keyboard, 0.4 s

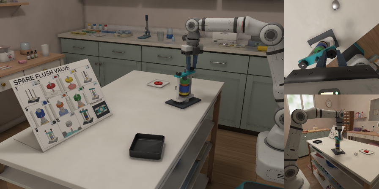R 266 407 1492, 1 100 0, 90 -1 43, 29. Base. Camera 597, 0 35 93, 100 0 0

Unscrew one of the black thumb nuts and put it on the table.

> r2 s1 x6
